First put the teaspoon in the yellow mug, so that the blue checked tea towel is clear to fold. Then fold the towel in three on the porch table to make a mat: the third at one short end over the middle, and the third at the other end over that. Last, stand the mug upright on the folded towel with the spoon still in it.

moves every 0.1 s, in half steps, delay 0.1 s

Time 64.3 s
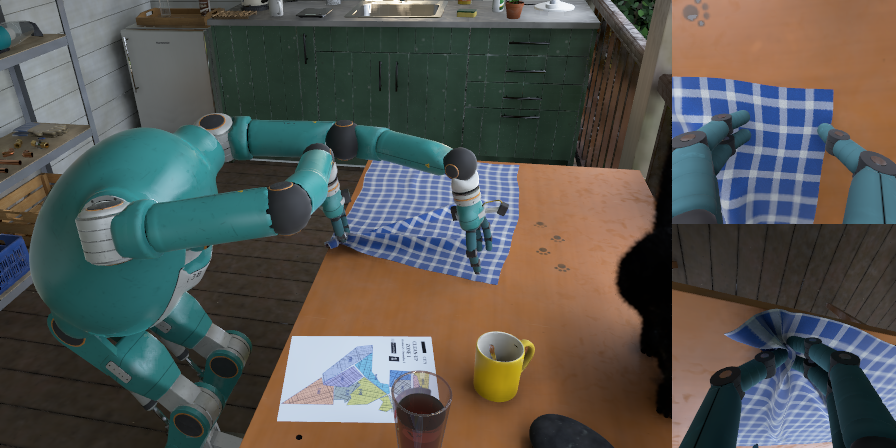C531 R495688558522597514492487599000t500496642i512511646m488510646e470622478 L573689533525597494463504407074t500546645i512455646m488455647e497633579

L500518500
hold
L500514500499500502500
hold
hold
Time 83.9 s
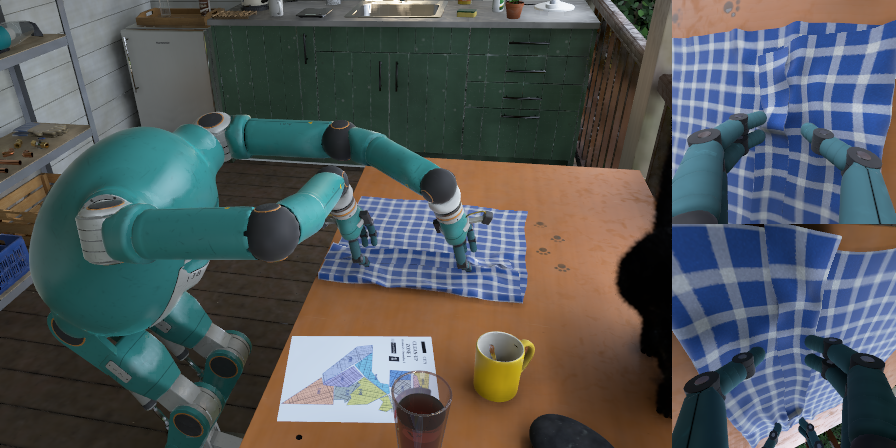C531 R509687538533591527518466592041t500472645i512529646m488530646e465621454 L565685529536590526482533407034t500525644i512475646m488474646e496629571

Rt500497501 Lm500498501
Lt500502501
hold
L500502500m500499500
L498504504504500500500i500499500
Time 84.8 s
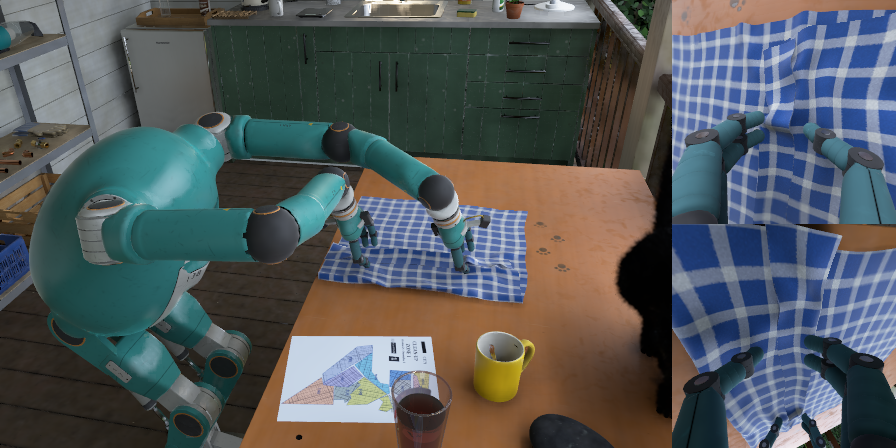C531 R509687538533591527518466592044t500469646i512530646m488530646e465621454 L564687532537587532484540410043t500530645i512471646m488470647e496630571

L504502523503500499500
L504502525
L505500523
L507500524
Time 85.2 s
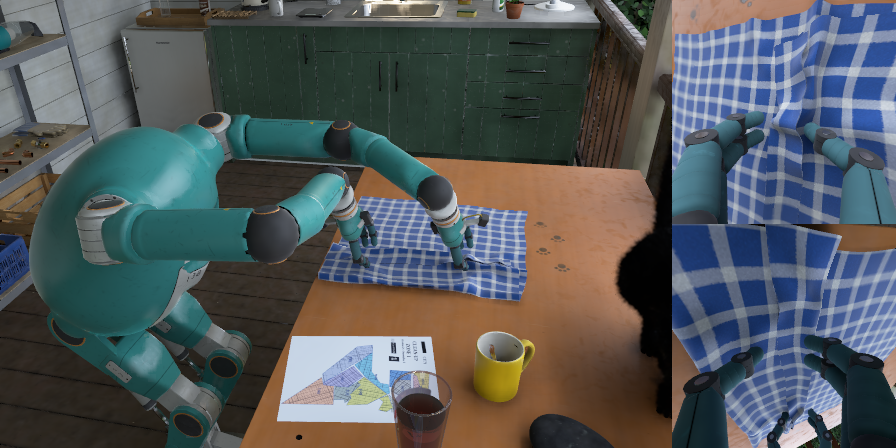C531 R509687538533591527518466592044t500469646i512530646m488530646e465621454 L565687537538586533484542410043t500531645i512471646m488470647e497630575

L506498522
L506492519
L504490514
L502490508
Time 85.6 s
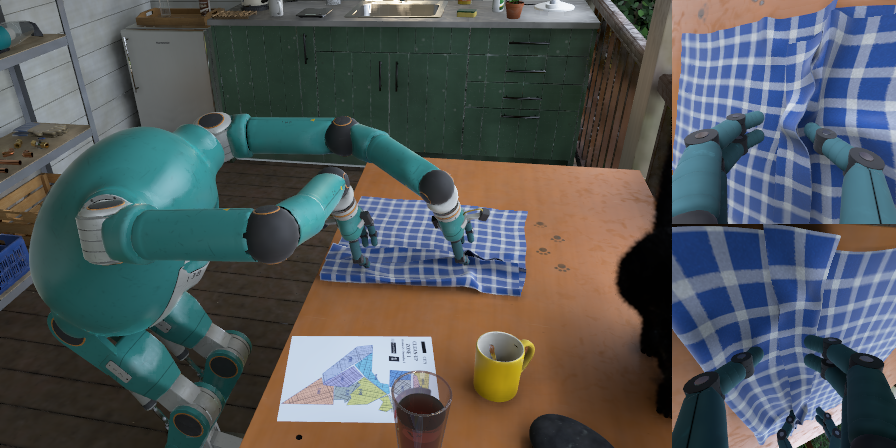C531 R509687538533591527518466592044t500469646i512530646m488530646e465621454 L566686541537586533484542410043t500531645i512470646m488470647e497629579

L502492505
hold
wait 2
Lt500498500i500501500m500502500
L501498503t500491498i500506499m500507498
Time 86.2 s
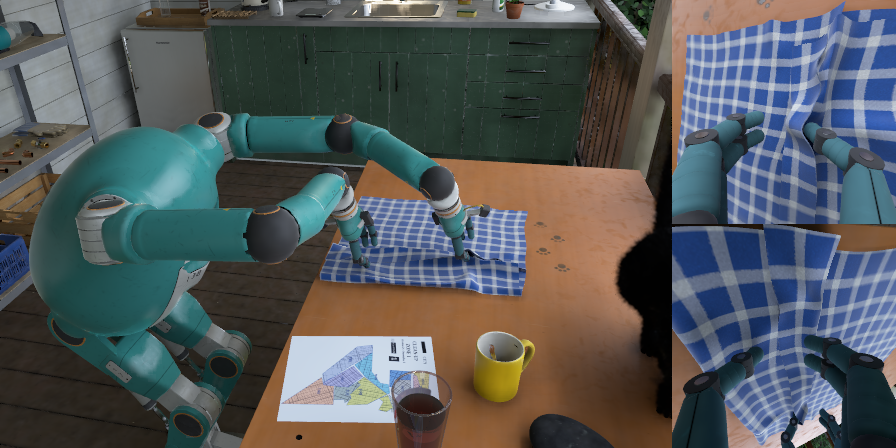C531 R509687538533591527518466592044t500469646i512530646m488530646e465621454 L566685542537586534484542410043t500531645i512471646m488471647e497628580

L500500500t500498500i500501500m500502500
L499502497497500501500t500490497i500508498m500508498
L498504495t500499501i500502501m500502501
L500502496497500501500t500497501i500503501m500504501
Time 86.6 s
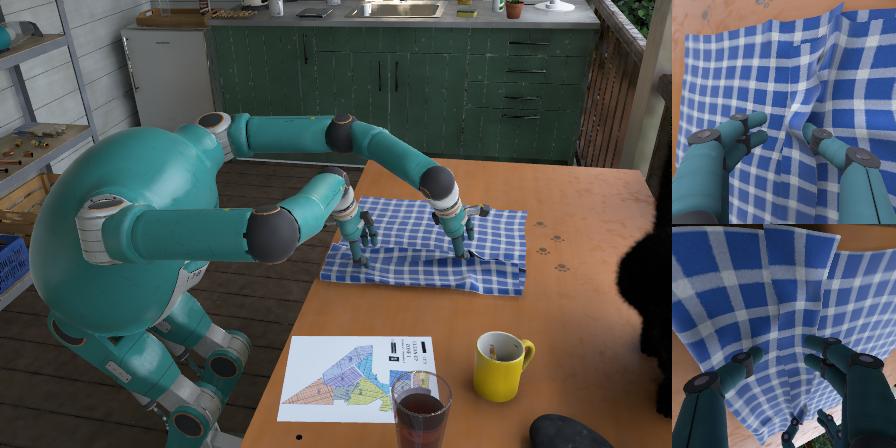C531 R509687538533591527518466592044t500469646i512530646m488530646e465621454 L566685541537587532484540410029t500523644i512476645m488477646e497628580

L500502496497500501500t500499502i500502501m500503501
L500502496497500501500t500497500i500504500m500505500
L500504496497502501500t500496500i500505500
L498504495t500495500i500505500m500505500
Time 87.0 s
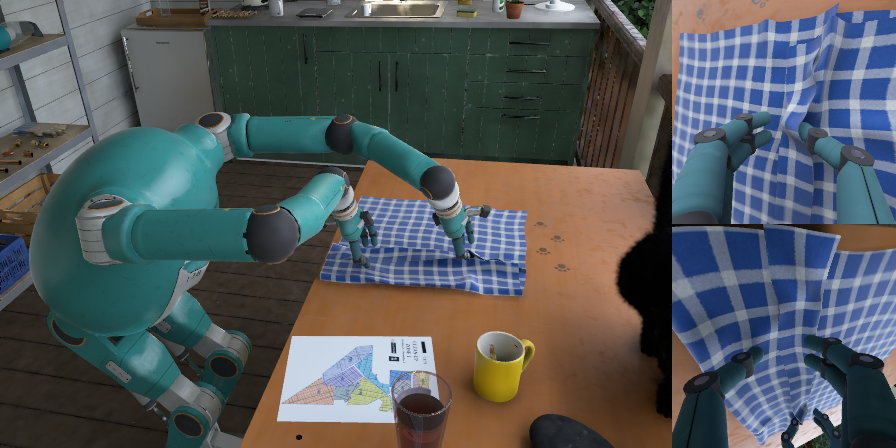C531 R509687538533591527518466592044t500469646i512530646m488530646e465621454 L566686540537588530483538409023t500521645i512479646m488481646e497629580

L499504497497500501500i500504500
L500502496t500496500i500505500m500505500
L500502496497500501500t500497500i500505500
L498502495t500496500m500505500
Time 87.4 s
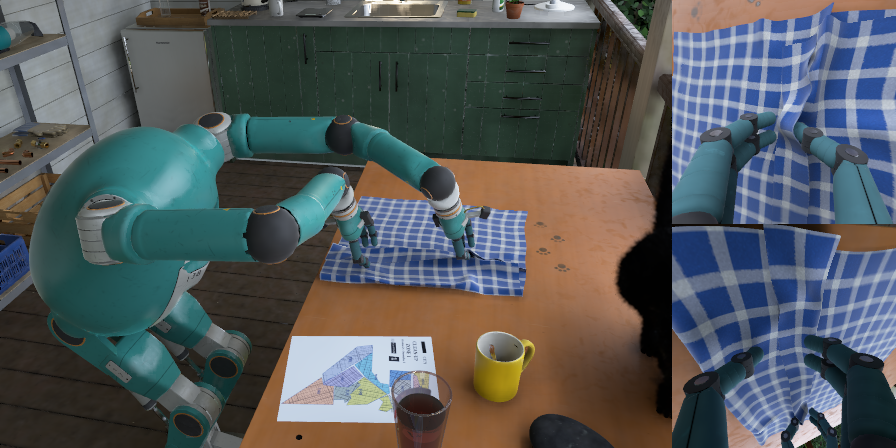C531 R509687538533591527518466592044t500469646i512530646m488530646e465621454 L566686539536589529483537409013t500515645i512485646m488486647e497629580

L497502496497500501500t500496500i500505500
L498502495497500501500t500494497i500505498m500505498
L500502496497500501500t500485493i500512495m500512495
L500502496497500501500t500497501i500504501m500504501
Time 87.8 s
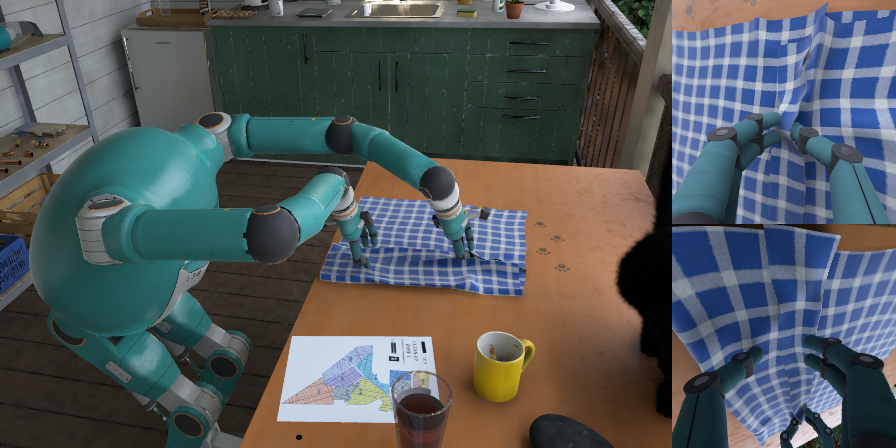C531 R509687538533591527518466592044t500469646i512530646m488530646e465621454 L566687538536589527483535408000t500508643i512491645m488492645e497629580

L499502497i500501502m500501502
L497502496497500501500t500507503i500501502m500496502
L499502497i500504500m500496500
Li500505500
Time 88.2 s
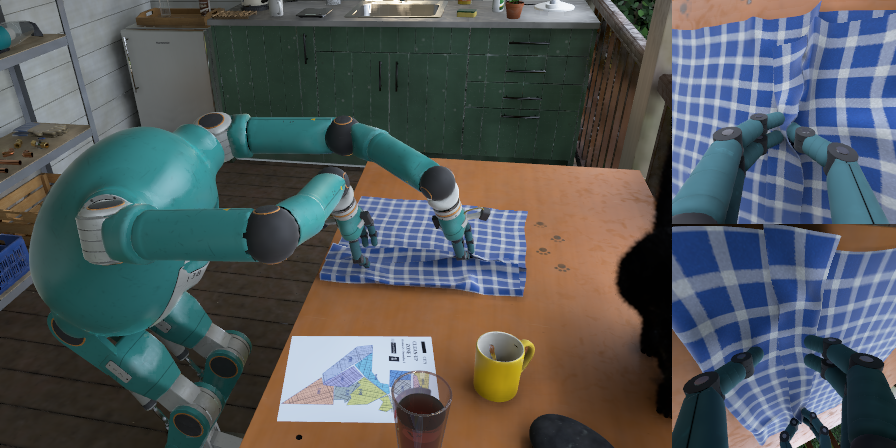C531 R509687538533591527518466592044t500469646i512530646m488530646e465621454 L566687537536590526483533407001t500510645i512494647m488491647e497629580

Li500505500
Lt500500501m500501500
Lt500488495i500508495m500511496
Lt500477488i500516490m500519491
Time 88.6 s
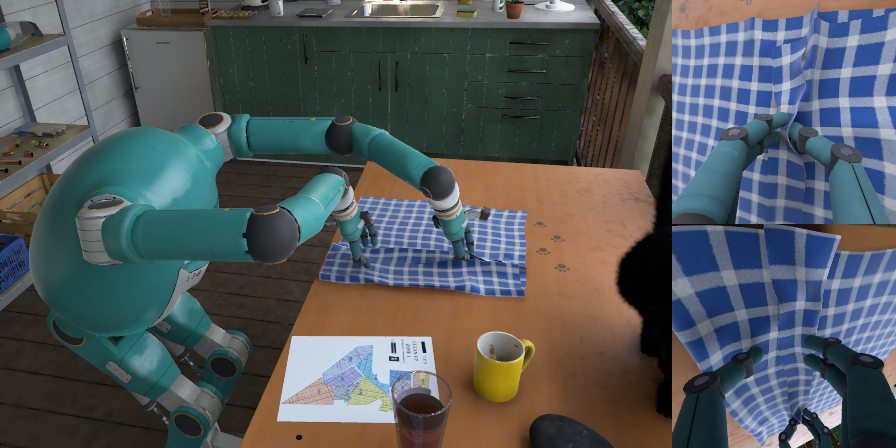C531 R509687538533591527518466592044t500469646i512530646m488530646e465621454 L566687537536590526483533407000t500509645i512498646m488491646e497629580

Lt500472482i500522486m500523487
Lt500475484m500519490
R498500499
Li500521488
L500496500
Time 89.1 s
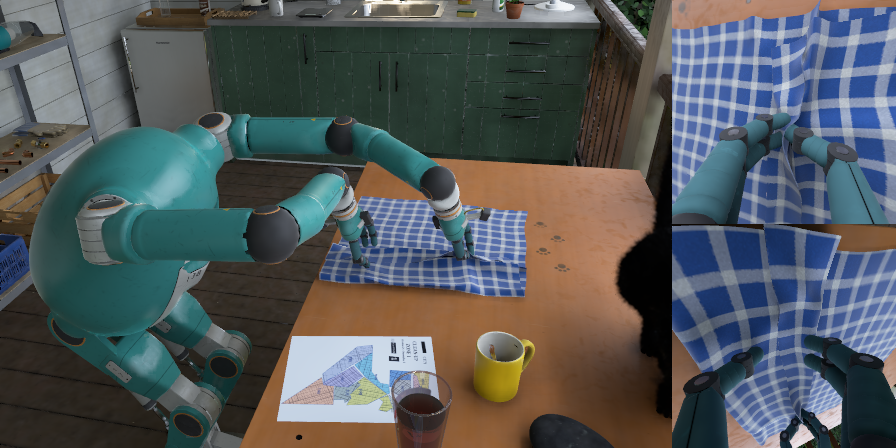C531 R508687538533591527518466592044t500469646i512530646m488530646e465621454 L566687538535590526483533407000t500506643i512499645m488497644e497629580

L500488500
L501478503497502501500
L502468505495502502500
L502462505495502502500
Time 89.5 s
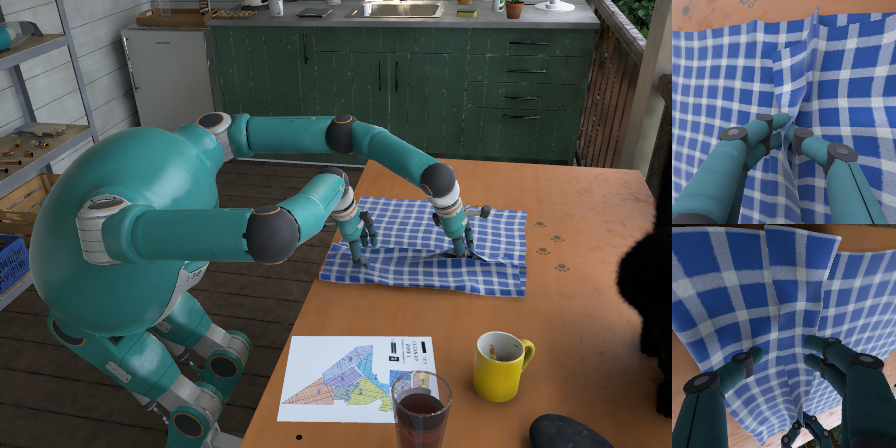C531 R508687538533591527518466592044t500469646i512530646m488530646e465621454 L566684538535590524482532407000t500505643i512499645m488497644e498627582

L502460505495500502500
L502464505495500502500
L501474503
L501482503497500501500
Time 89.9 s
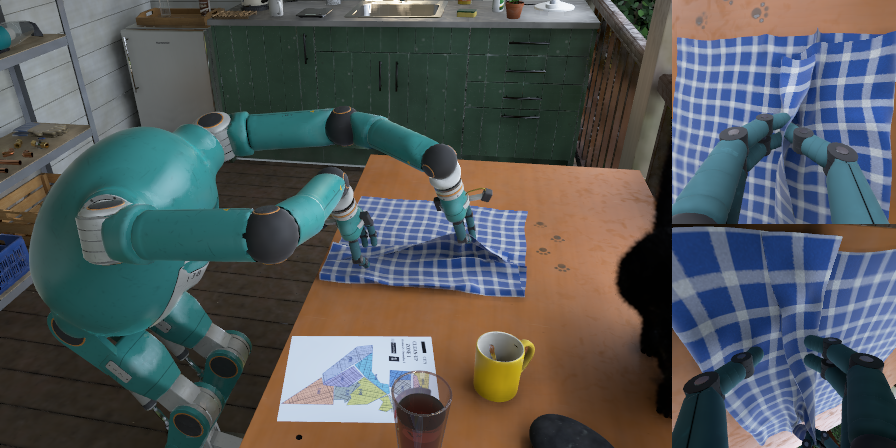C531 R508687538533591527518466592044t500469646i512530646m488530646e465621453 L566676539534592520481528406000t500506643i512499645m488498644e498624584

hold
hold
hold
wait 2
R513500501502500496500i500501501m500501501
